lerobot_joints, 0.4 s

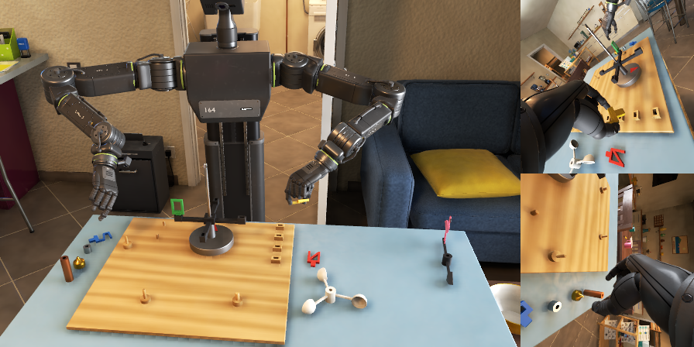R joints 98 75 -114 121 34 -50 25, 523 -335 130, 32 -47 -82, 83 57 0, 29, tips 12 11 105, 12 67 105, 6 37 62, -8 33 56, -17 33 50. L joints 69 64 -77 106 107 -46 -38, 499 184 131, 6 -16 -98, -38 91 -17, 16, tips 13 -20 104, 13 -60 105, 6 -37 54, -8 -35 49, -18 -34 44. Torso joints 721. Base. Camera 1603 70 797, -88 1 -47, 3 100 -2
{"right_j1.pos": 98.1, "right_j2.pos": 74.9, "right_j3.pos": -114.5, "right_j4.pos": 121.0, "right_j5.pos": 34.4, "right_j6.pos": -49.6, "right_j7.pos": 24.8, "right_grip.pos": 36, "right_thumb_x.pos": 12.4, "right_thumb_y.pos": 10.6, "right_thumb_z.pos": 104.6, "right_index_x.pos": 12.1, "right_index_y.pos": 67.5, "right_index_z.pos": 105.2, "right_middle_x.pos": 5.5, "right_middle_y.pos": 36.6, "right_middle_z.pos": 61.9, "right_ring_x.pos": -7.9, "right_ring_y.pos": 33.4, "right_ring_z.pos": 55.6, "right_little_x.pos": -17.4, "right_little_y.pos": 32.9, "right_little_z.pos": 50.1, "left_j1.pos": 68.8, "left_j2.pos": 64.0, "left_j3.pos": -76.5, "left_j4.pos": 105.7, "left_j5.pos": 106.8, "left_j6.pos": -46.5, "left_j7.pos": -38.0, "left_grip.pos": 20, "left_thumb_x.pos": 12.5, "left_thumb_y.pos": -19.6, "left_thumb_z.pos": 104.3, "left_index_x.pos": 13.0, "left_index_y.pos": -59.8, "left_index_z.pos": 105.0, "left_middle_x.pos": 5.6, "left_middle_y.pos": -37.2, "left_middle_z.pos": 54.2, "left_ring_x.pos": -7.9, "left_ring_y.pos": -34.9, "left_ring_z.pos": 48.8, "left_little_x.pos": -17.9, "left_little_y.pos": -34.2, "left_little_z.pos": 44.2, "t1.pos": 721.1, "forward.pos": 0.0, "left.pos": 0.0, "turn_left.pos": 0.0}

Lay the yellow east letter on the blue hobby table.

{"right_j1.pos": 100.7, "right_j2.pos": 77.3, "right_j3.pos": -113.2, "right_j4.pos": 132.9, "right_j5.pos": 40.7, "right_j6.pos": -46.0, "right_j7.pos": 11.5, "right_grip.pos": 35, "right_thumb_x.pos": 12.3, "right_thumb_y.pos": 10.9, "right_thumb_z.pos": 104.6, "right_index_x.pos": 12.1, "right_index_y.pos": 67.3, "right_index_z.pos": 105.2, "right_middle_x.pos": 5.5, "right_middle_y.pos": 36.3, "right_middle_z.pos": 61.7, "right_ring_x.pos": -8.0, "right_ring_y.pos": 33.3, "right_ring_z.pos": 55.6, "right_little_x.pos": -17.2, "right_little_y.pos": 32.9, "right_little_z.pos": 50.1, "left_j1.pos": 64.3, "left_j2.pos": 63.7, "left_j3.pos": -75.8, "left_j4.pos": 93.1, "left_j5.pos": 120.2, "left_j6.pos": -54.4, "left_j7.pos": -37.9, "left_grip.pos": 2, "left_thumb_x.pos": 13.8, "left_thumb_y.pos": -25.8, "left_thumb_z.pos": 102.7, "left_index_x.pos": 13.7, "left_index_y.pos": -52.9, "left_index_z.pos": 103.3, "left_middle_x.pos": 5.6, "left_middle_y.pos": -37.2, "left_middle_z.pos": 54.1, "left_ring_x.pos": -8.0, "left_ring_y.pos": -35.0, "left_ring_z.pos": 48.7, "left_little_x.pos": -17.7, "left_little_y.pos": -34.2, "left_little_z.pos": 44.1, "t1.pos": 721.1, "forward.pos": 0.0, "left.pos": 0.0, "turn_left.pos": 0.0}
